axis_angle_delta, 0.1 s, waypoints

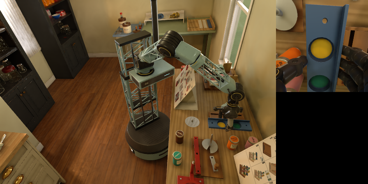R 763 208 112, 0 0 -100, -77 64 0, 64, tips 0 -44 175, 30 44 178, 0 44 178, -30 44 178. Base. Camera 1201 -566 1084, -71 29 -64, 47 87 -12

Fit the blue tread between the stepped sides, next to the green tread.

position: -2.7 3.5 3.0; rotation: 0.12 -0.07 0.99 6.2; gripper: 4.9; thumb: 0.0 2.5 -0.6; index: 0.0 -1.4 -0.2; middle: 0.0 -1.4 -0.2; ring: 0.0 -1.4 -0.2
base: -0.1 0.0 0.0
